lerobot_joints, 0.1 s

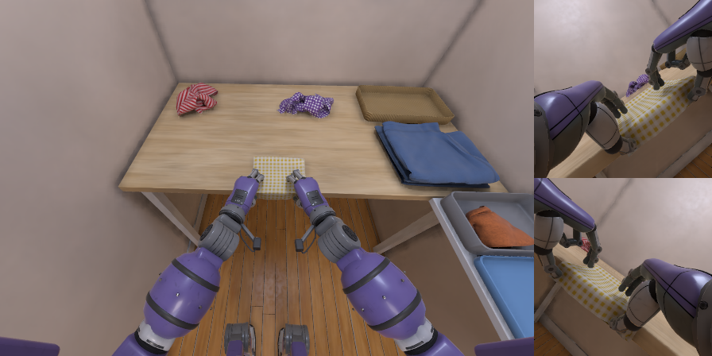R joints 14 23 -27 111 -32 -20 49, 476 -84 807, 62 19 -76, 73 23 64, 49, tips 15 15 125, 23 79 125, 6 78 126, -10 40 66. L joints 15 12 -27 108 -30 -21 37, 478 33 808, 61 -19 -77, -73 22 -64, 48, tips 15 -15 124, 24 -78 125, 6 -78 125, -10 -40 66. Torso joints 443. Base. Head 0 54. Camera 154 0 1317, 58 0 -81, 0 -100 0
{"right_j1.pos": 14.4, "right_j2.pos": 23.4, "right_j3.pos": -26.9, "right_j4.pos": 110.5, "right_j5.pos": -32.1, "right_j6.pos": -19.6, "right_j7.pos": 49.4, "right_grip.pos": 51, "right_thumb_x.pos": 14.7, "right_thumb_y.pos": 14.5, "right_thumb_z.pos": 124.9, "right_index_x.pos": 23.4, "right_index_y.pos": 78.6, "right_index_z.pos": 125.4, "right_middle_x.pos": 5.9, "right_middle_y.pos": 78.3, "right_middle_z.pos": 125.5, "right_ring_x.pos": -9.9, "right_ring_y.pos": 39.9, "right_ring_z.pos": 66.3, "left_j1.pos": 14.6, "left_j2.pos": 12.3, "left_j3.pos": -27.0, "left_j4.pos": 108.4, "left_j5.pos": -29.6, "left_j6.pos": -20.9, "left_j7.pos": 36.7, "left_grip.pos": 50, "left_thumb_x.pos": 15.3, "left_thumb_y.pos": -15.3, "left_thumb_z.pos": 124.2, "left_index_x.pos": 23.5, "left_index_y.pos": -78.1, "left_index_z.pos": 125.2, "left_middle_x.pos": 6.2, "left_middle_y.pos": -78.0, "left_middle_z.pos": 125.3, "left_ring_x.pos": -10.0, "left_ring_y.pos": -40.5, "left_ring_z.pos": 66.2, "t1.pos": 443.2, "forward.pos": 0.0, "left.pos": 0.0, "turn_left.pos": 0.0, "pan.pos": 0.0, "tilt.pos": 54.4}

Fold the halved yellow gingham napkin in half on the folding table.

{"right_j1.pos": 14.1, "right_j2.pos": 24.0, "right_j3.pos": -26.9, "right_j4.pos": 111.4, "right_j5.pos": -31.8, "right_j6.pos": -20.1, "right_j7.pos": 49.3, "right_grip.pos": 28, "right_thumb_x.pos": 14.7, "right_thumb_y.pos": 25.5, "right_thumb_z.pos": 124.9, "right_index_x.pos": 23.4, "right_index_y.pos": 66.6, "right_index_z.pos": 125.4, "right_middle_x.pos": 5.9, "right_middle_y.pos": 66.3, "right_middle_z.pos": 125.5, "right_ring_x.pos": -9.9, "right_ring_y.pos": 39.9, "right_ring_z.pos": 66.4, "left_j1.pos": 14.1, "left_j2.pos": 12.7, "left_j3.pos": -27.1, "left_j4.pos": 109.5, "left_j5.pos": -29.4, "left_j6.pos": -21.4, "left_j7.pos": 36.6, "left_grip.pos": 27, "left_thumb_x.pos": 15.3, "left_thumb_y.pos": -26.3, "left_thumb_z.pos": 124.2, "left_index_x.pos": 23.5, "left_index_y.pos": -66.1, "left_index_z.pos": 125.2, "left_middle_x.pos": 6.2, "left_middle_y.pos": -66.0, "left_middle_z.pos": 125.3, "left_ring_x.pos": -10.0, "left_ring_y.pos": -40.6, "left_ring_z.pos": 66.2, "t1.pos": 443.2, "forward.pos": 0.0, "left.pos": 0.0, "turn_left.pos": 0.0, "pan.pos": 0.0, "tilt.pos": 54.4}
